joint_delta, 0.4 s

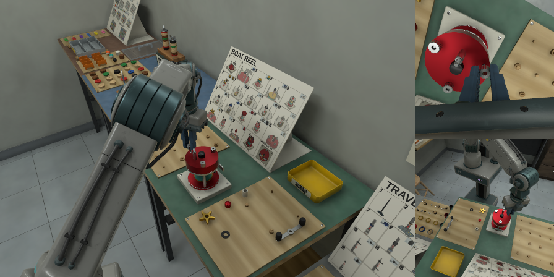R joints -31 46 38 76 -29 68 -152, 429 480 138, -1 -1 -100, -67 74 0, 14. Torso joints 481. Camera 266 -258 731, 23 76 -61, 94 -33 -5

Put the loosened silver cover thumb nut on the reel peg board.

R505477503479518538517486
